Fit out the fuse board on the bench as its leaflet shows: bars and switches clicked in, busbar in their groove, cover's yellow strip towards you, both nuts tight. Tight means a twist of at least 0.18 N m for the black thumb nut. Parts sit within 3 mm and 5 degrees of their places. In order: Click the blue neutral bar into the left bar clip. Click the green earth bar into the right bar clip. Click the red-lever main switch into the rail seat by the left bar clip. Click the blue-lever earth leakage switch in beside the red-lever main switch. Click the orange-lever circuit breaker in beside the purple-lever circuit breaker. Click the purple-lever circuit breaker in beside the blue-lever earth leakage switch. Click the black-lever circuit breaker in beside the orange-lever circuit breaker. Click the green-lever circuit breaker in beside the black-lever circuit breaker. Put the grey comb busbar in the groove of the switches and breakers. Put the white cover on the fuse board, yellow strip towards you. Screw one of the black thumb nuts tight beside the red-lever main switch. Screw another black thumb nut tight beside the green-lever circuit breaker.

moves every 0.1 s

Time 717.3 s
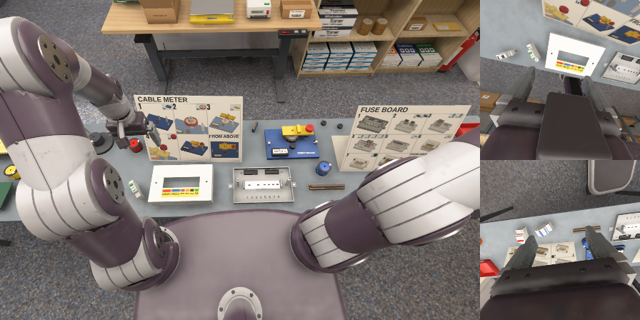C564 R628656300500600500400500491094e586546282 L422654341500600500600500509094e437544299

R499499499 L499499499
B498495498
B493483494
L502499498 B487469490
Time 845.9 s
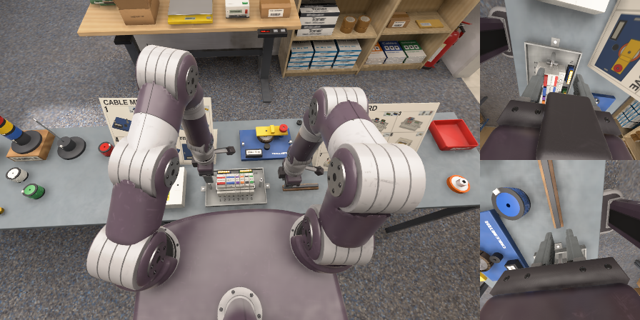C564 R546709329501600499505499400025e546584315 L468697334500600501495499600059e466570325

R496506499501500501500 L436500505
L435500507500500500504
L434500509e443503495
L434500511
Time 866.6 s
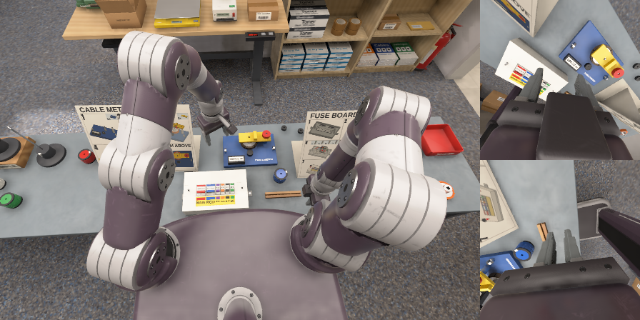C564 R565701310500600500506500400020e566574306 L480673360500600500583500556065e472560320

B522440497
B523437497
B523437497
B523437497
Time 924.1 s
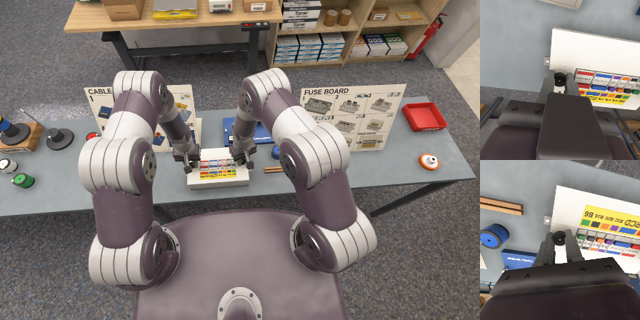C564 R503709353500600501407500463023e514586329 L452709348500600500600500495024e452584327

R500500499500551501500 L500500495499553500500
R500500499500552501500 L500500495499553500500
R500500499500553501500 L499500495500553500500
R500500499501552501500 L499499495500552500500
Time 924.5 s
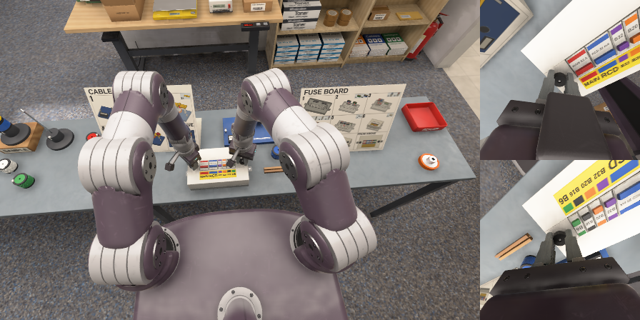C564 R503709353500600501408500540023e514586329 L452709348501600501567500426024e451585327

R500500499501552501500 L499499496499552501500
R499500499500551501500 L499499496499552501500
R499500499500552501500 L499499497500553501500
R499499499501552501500 L498499497500553501500
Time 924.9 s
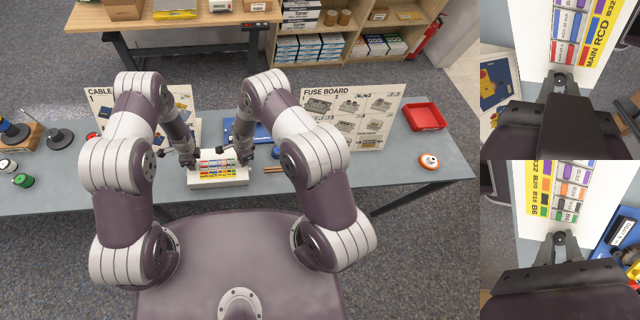C564 R503709353500600500454500589023e514586329 L452709348500600500505500400024e451585327

R499499499501552501500 L498499497500553500500
R499499499501551501500 L498499498500552500500
R499499499501551501500 L498499498500552500500
R499499499501552501500 L498499498500553500500
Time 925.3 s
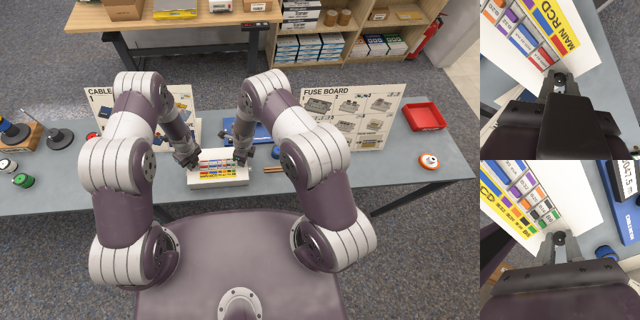C564 R503709353500600500540499592023e514587329 L452709348500600500426500433024e451585327

R499499499501550501500 L498499498500551500500
R499499499501534501500 L499499499500535500500
R499499500501514501500 L499499499500515500500
hold
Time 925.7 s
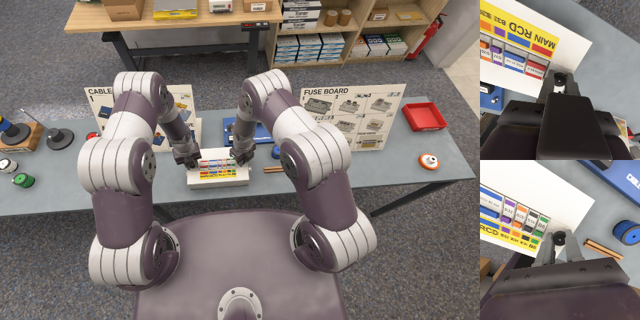C564 R503709353500600501573499568023e514587329 L451709348500600500405500468024e451585327

hold
R499499500500500500514 L499499499500500500514
R500499500500500500510 L499499499500500500510
R500500499
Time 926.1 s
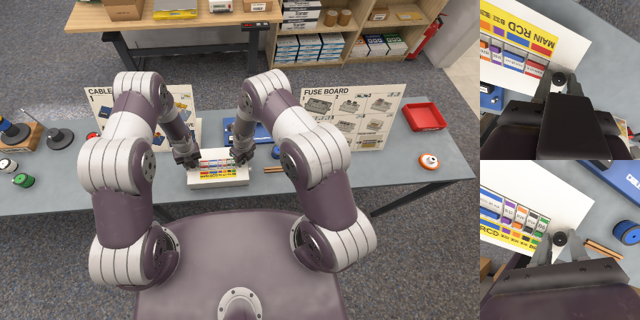C564 R503709353500600501573499568033e515587329 L451709348500600500405500468034e452585327

hold
R501499498501498500500 L501499499500499500500
R501499499501482500500 L501499499500482500500
R500499499500461500500 L501499499500462501500
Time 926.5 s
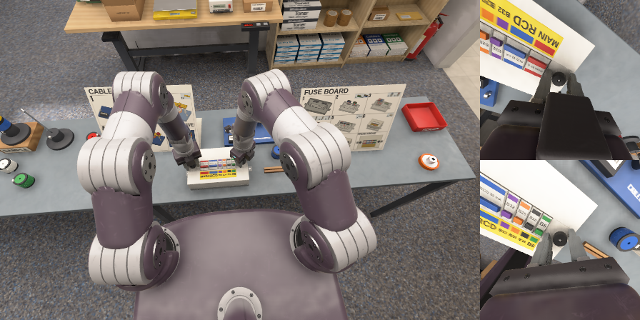C564 R503709353500600501559499581033e515587329 L451709348500600500413500451034e451585327

R500499499500451500500 L500500499500451501500
R500499499500448500500 L501500499500448500500
R500499499500448499500 L501499499500448500500
R501500499500448499500 L500499499500448500500
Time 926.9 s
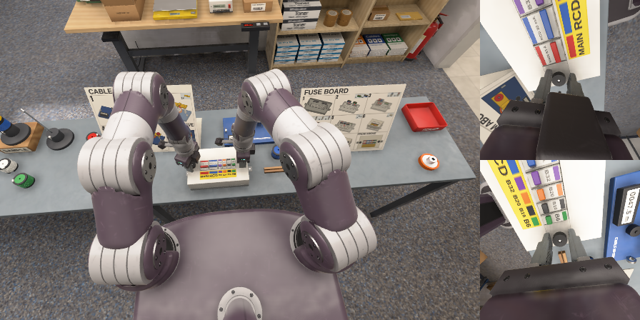C564 R503709353500600501494499600033e515587329 L452709348500600500463500407034e452585327

R501500499500448499500 L500499499500448500500
R500499499500449500500 L500499499500448501500
R500499499500448500500 L501499499500448501500
R501499499500448499500 L501499499500448500500
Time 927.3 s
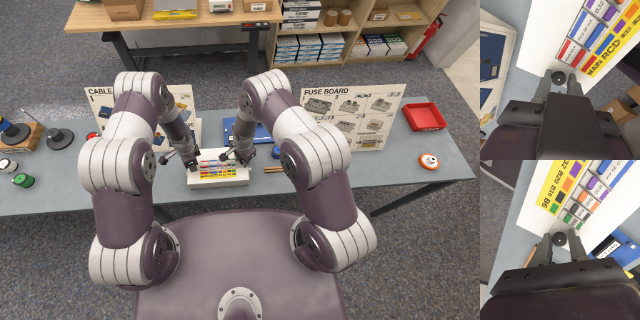C564 R503709353500600501419499559033e515587329 L452709348500600500549500413034e452585327

R501499499500448499500 L501499500500448500500
R501499499500448500500 L500499499500448500500
R501500499500448500500 L500499499500448500500
R501499499500448499500 L500499499500448500500
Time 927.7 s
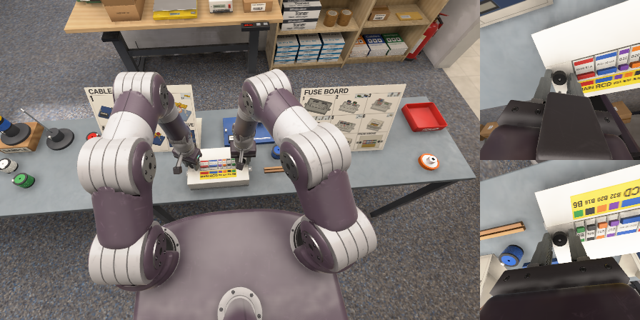C564 R503709353500600501401500485033e515587329 L451709348500600500596500473034e452585327

R500499499500448499500 L501499499500449500500
R500499499501448500500 L501499499500448500500
R500499499501448500500 L500499499500448500500
R501499499500448499500 L500500499500448500500
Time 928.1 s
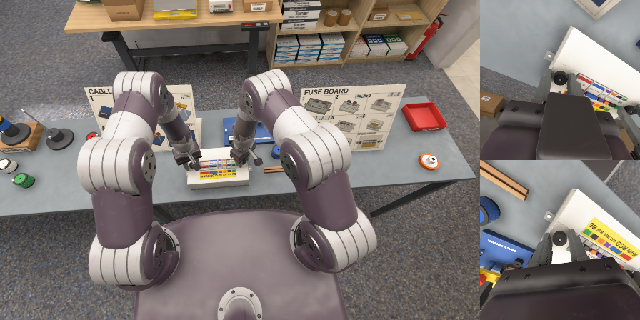C564 R503709353499600501441501419033e515586329 L451709348500600500587500549034e452585327

R501499499500448499500 L500500499500448500500
R501500499500449499500 L500499499500449500500
R500500499500449499500 L500498499500449500500
R500499499500449500500 L501499499500448501500
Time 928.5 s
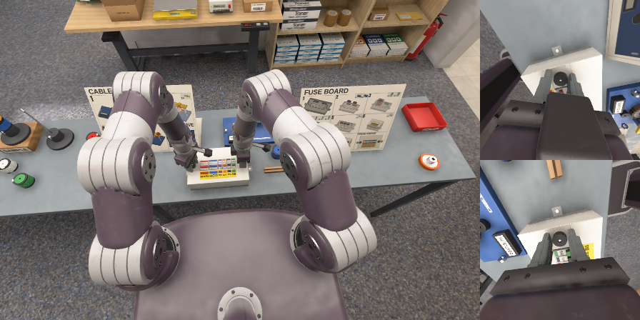C564 R503709353500600501505501400033e515587329 L451709348500600500537500593034e451585327

R500499499501448500500 L501499499500448501500
R500499500501450500500 L501499499500450500500
R500499499500466499500 L500499499501466500500
R501499499500486500500 L500499499501486500500
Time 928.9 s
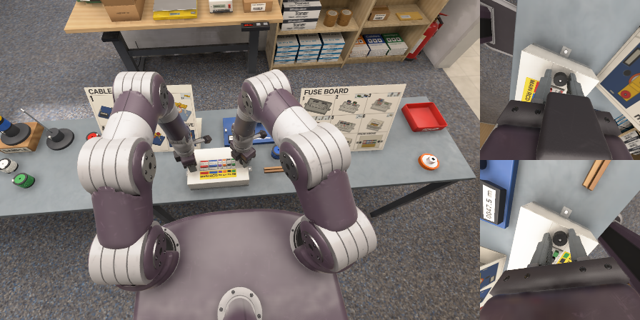C564 R503709353500600501568500427033e515587329 L451709348500600500468500595034e452585327

L500499499500498500500
R500499499500500500484 L500499499500500500484
hold
hold
hold
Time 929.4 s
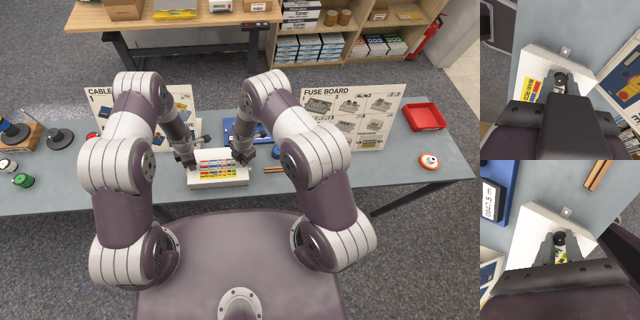C564 R503709353500600501569501428023e515587329 L451709348500600500467500595024e451585327

R500499499501502500492 L501499498500502500492
R500499500501518500500 L501500498500518500500
R500499500500538501500 L501500498500539500500
R500499500500550501500 L501500498500550500500
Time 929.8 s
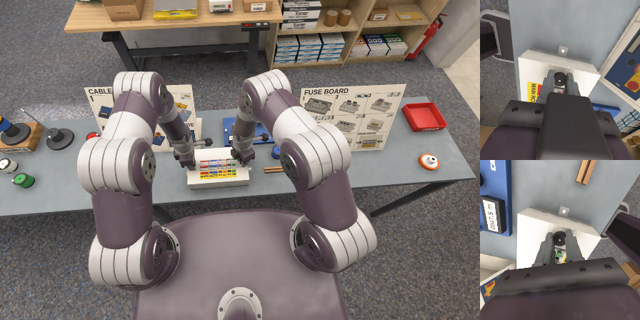C564 R503709353500600501554501416023e515587329 L451709348500600500486500599024e452585327

R500499500500552501500 L501500498500552500500
R500499499500552501500 L501500497500552500500
R500499499500551501500 L501500497500552500500
R501499499500551501500 L501499497500553500500
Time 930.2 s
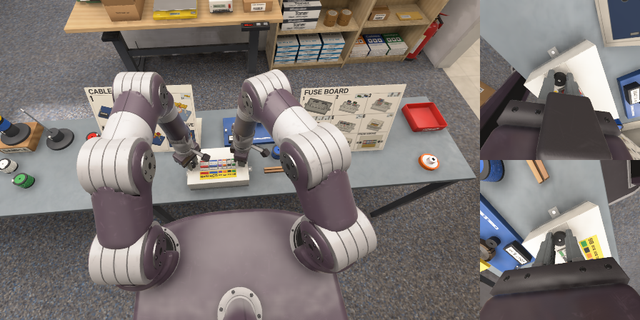C564 R503709353500600501470501405023e515587328 L451709348500600500567500574024e451585326

R501499499501552501500 L501499497500553500500
R501499499501552501500 L501499497500552500500
R500499499500552501500 L501499496500553500500
R500499499500552501500 L501499496500553500500
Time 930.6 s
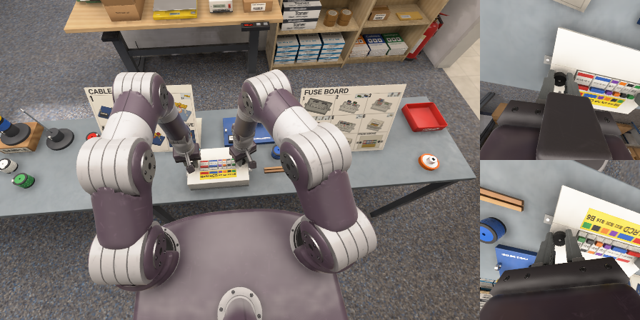C564 R503709353500600501416501446023e515587328 L452709348500600500599500515024e452585326

R500499499500552501500 L500499496499552501500
R500499499500552501500 L500499496499553501500
R500499499500552501500 L500500496500553500500
R500499498500552501500 L500500496500552500500
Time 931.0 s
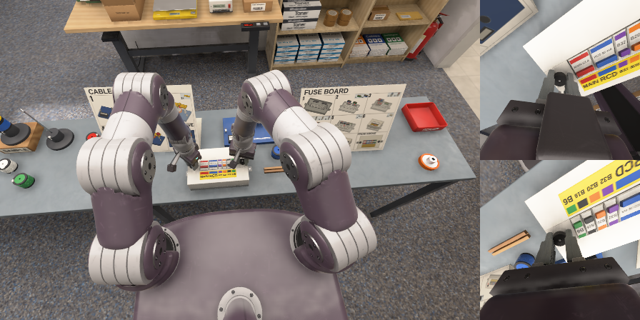C564 R503709353501600501405500530023e514587328 L452709348500600500574500433024e452585326

R500499498501552501500 L500500496500553501500
R500499498501552502500 L499500497499553501500
R500499499501552502500 L499500497499553501500
R500499499500552501500 L499500497500553500500
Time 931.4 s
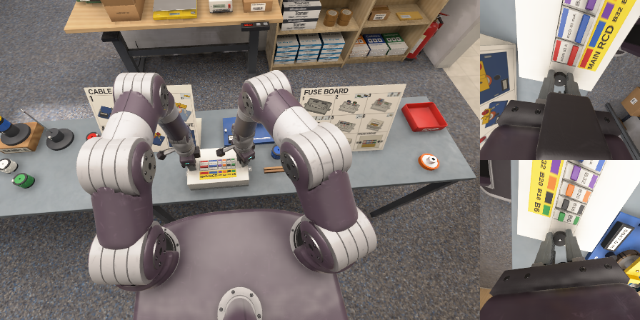C564 R503709353500600501454499589023e514587328 L451709348500600500506500400024e451585326

R500499499500551501500 L499500498500553500500
R500499499500496500500 L500499499500496500500
L501499499500474500490
L501499499500490500490
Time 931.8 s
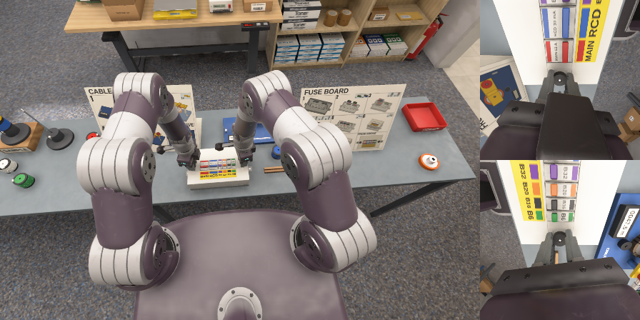C564 R503709353500600501470499595023e515587328 L452709348500600500490500400024e452585326

L501499499500500500490
hold
L501499499500501500500
R500499499500503500500 L500499499500505500500
R500499499500508500500 L500499499500509500500
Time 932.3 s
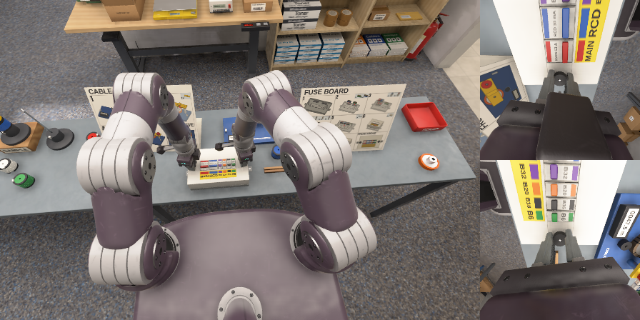C564 R503709353500600501472499596023e515587328 L451709348500600500487500401024e452585326

R500499499500510500500 L500499499500511500500
R500499499500509500500 L501499499500510500500
R500499499501506500500 L501499499500507500500
hold
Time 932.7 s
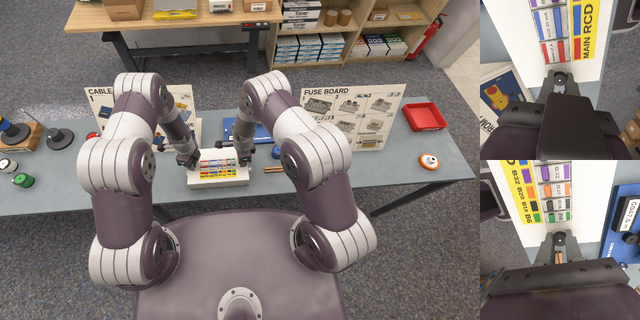C564 R503709353500600501482499598023e515587328 L452709348500600500477500403024e452585326

hold
R500499499500505501500
R500499499500508501500
R500499499500508500500
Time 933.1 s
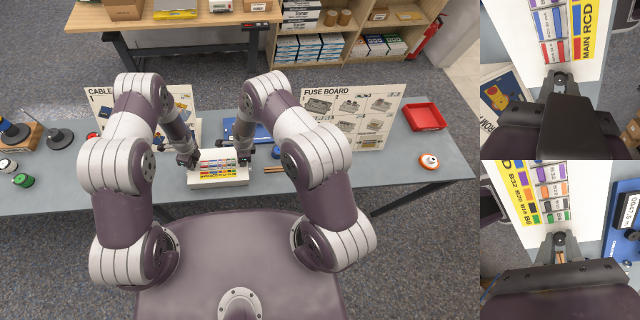C564 R503709353500600501488499599023e515587328 L452709348500600500477500403024e452585326

R500500499500507500500
hold
hold
R500500499500501500515 L501499499500502500515
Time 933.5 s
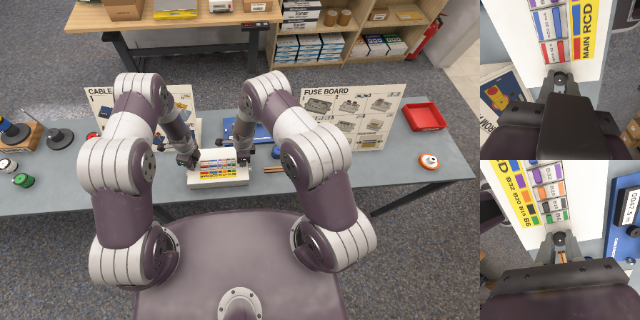C564 R503709353500600501492499600023e515587328 L452709348500600500476500403024e452585327

R500500499500501500511 L501499499501501500511
hold
L500499499
hold
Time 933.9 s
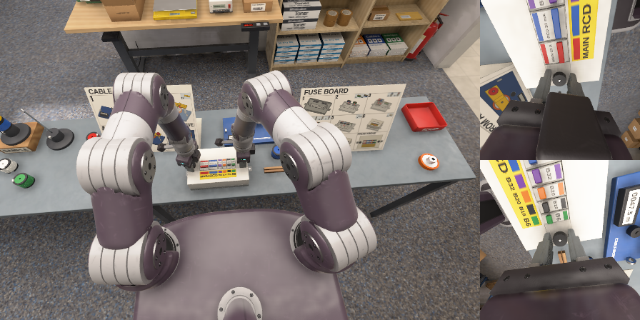C564 R503709353501600501493499600034e515587328 L452709348500600501476501403035e452585326

hold
R501498499 L500498499
R501493499 L500493499
R503487498500500501512 L499487498499500500511
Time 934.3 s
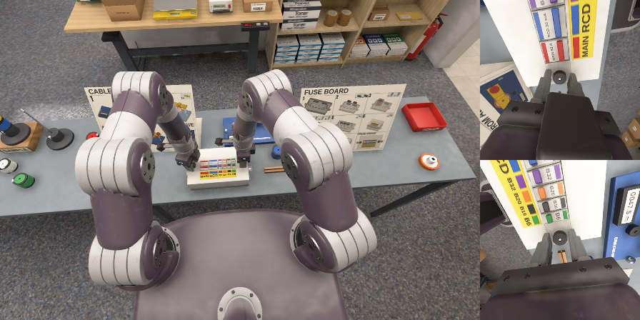C564 R503707353500600501493499600034e515586328 L451707348500600501476501403035e452584326

R508478495 L493478494
R515469492500500500540 L487469490500500500540
R523462488500500499540 L480462485500500500540
R529460486500500499519 L475460481500500500519
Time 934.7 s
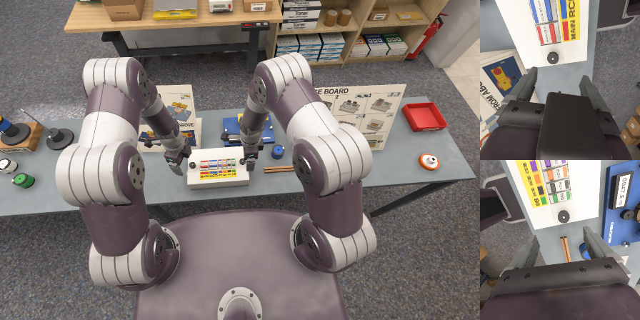C564 R511694349500600501493499600094e520574324 L445693343501600500476501403094e447572320

R528464486 L474464481
R525470487 L476470484
R519479490 L483480489499500501500
R512487494 L490488493
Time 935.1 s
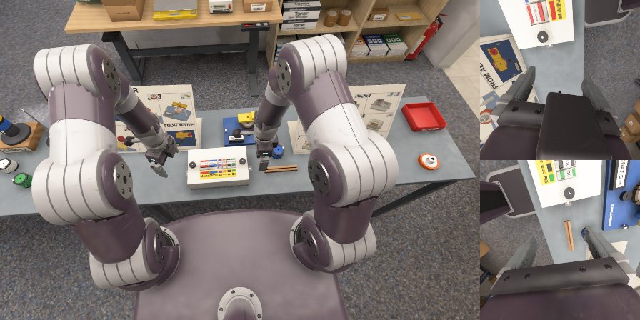C564 R520682345500600501493499600094e528561319 L436682338500600501476501403094e441561312

R507494497 L496494496
hold
hold
hold
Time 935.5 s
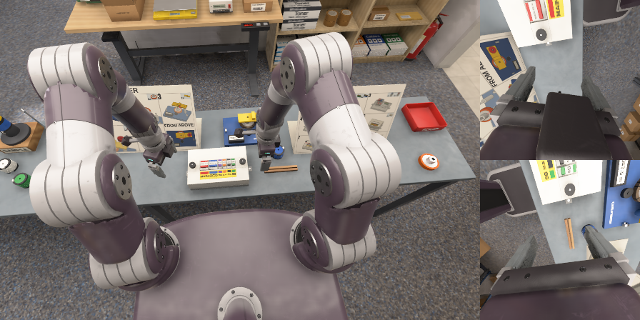C564 R521682345500600501493499600094e529560318 L435681337500600500476500403094e441559311

hold
hold
hold
hold
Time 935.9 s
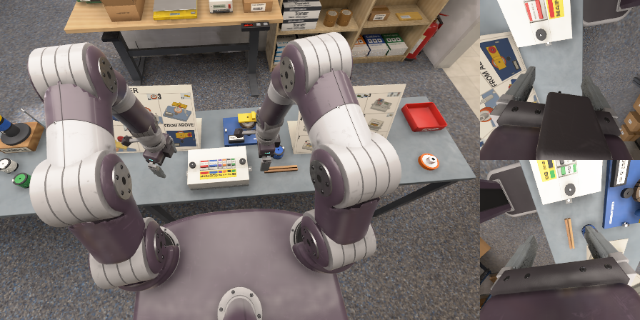C564 R521681345500600501493499600094e529560318 L435681337500600500476500403094e441559311

hold
hold
hold
hold
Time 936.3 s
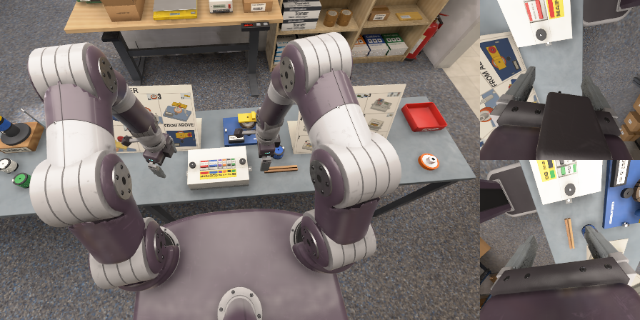C564 R521682345500600501493499600094e529560318 L435681337500600500476500403094e441559311

done
